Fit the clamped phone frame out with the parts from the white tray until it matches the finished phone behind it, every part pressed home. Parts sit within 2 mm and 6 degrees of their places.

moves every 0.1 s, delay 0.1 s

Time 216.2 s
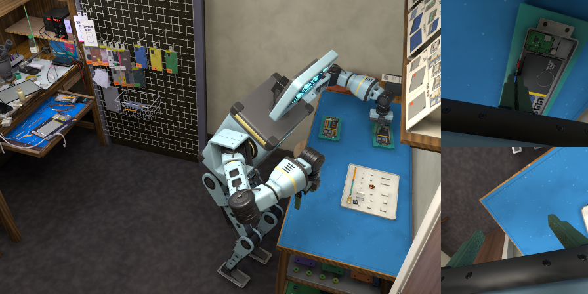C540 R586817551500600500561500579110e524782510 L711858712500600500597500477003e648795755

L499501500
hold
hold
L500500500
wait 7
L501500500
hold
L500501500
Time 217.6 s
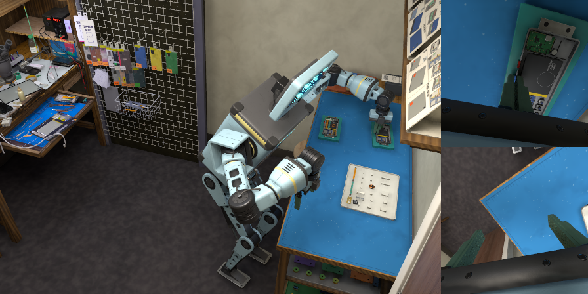C540 R586817551500600500561500579110e524782510 L711858712500600500597500478003e648795755

hold
L500501500
L500501500
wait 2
L500501500500500500514
L500501500500500500507
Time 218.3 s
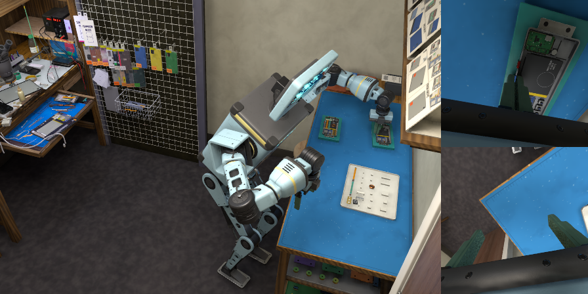C540 R586817551500600500561500579110e524782510 L711859712500600500597500478003e648795755

hold
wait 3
L501500500
L500498500
L500496500500500500491
L500496499
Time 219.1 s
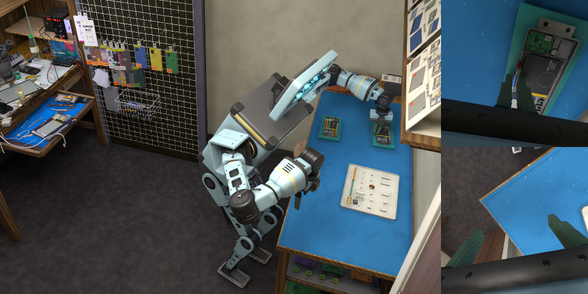C540 R586817551500600500561500579110e524782510 L711859712500600500597500478009e648795755

L500498498
L500501498
L500503499
L500504500
L500503501
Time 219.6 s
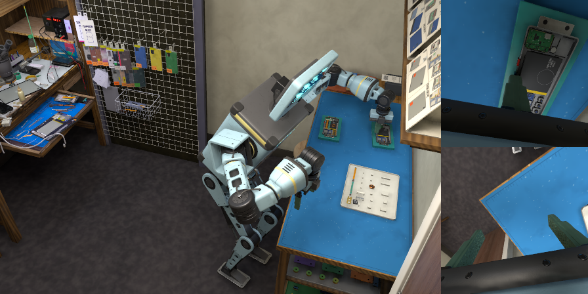C540 R586817551500600500561500579110e524782510 L711858711500600500597500478000e648795755

L500502501
L500503501
L500504500
L500505500
hold
L499506501
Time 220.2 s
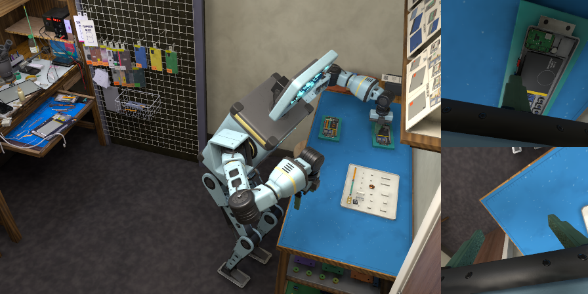C540 R586817551500600500561500579110e524782510 L711858711501600500597499478000e648795755

L499507501
L500501500
hold
hold
hold
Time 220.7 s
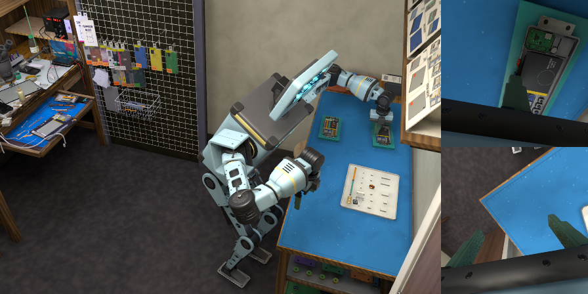C540 R586817551500600500561500579110e524782510 L711858711500600500597500478000e648795755

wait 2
L500500500
L500499500
L500497501
L500496503501500499500
L500496504502500499500
L501496505502500500500
